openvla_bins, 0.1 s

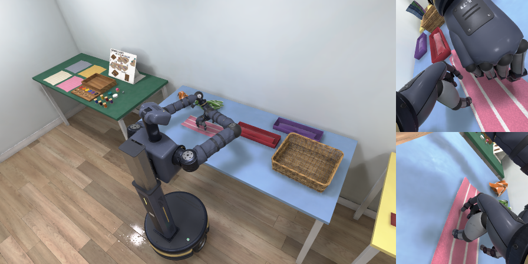R 30 -33 1912, 16 68 71, -77 -37 52, 33, tips 15 13 124, 15 80 126, 7 43 74, -10 40 66, -21 39 59. L 95 -94 1966, 10 72 69, -78 -38 51, 33, tips 15 -13 124, 15 -80 125, 7 -43 74, -10 -40 66, -21 -39 60. Base. Camera 1336, -10 -72 -69

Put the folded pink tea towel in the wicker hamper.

129 132 132 129 128 128 89 128 128 128 128 128 128 128 128 128 128 128 128 128 128 128 128 132 132 128 128 128 89 128 128 128 128 128 128 128 128 128 128 128 128 128 128 128 128 128 128
